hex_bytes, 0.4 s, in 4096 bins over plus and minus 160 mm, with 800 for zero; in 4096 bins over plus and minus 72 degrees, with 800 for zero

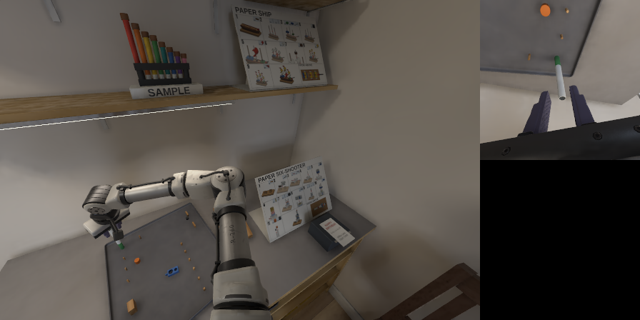R -474 532 373, -38 90 20, -47 0 -88, 30. Base. Head 0 31. Camera 692, 0 52 85, 100 0 0

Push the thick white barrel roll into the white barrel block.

7F87FF9E0800800800CDC800800800800800
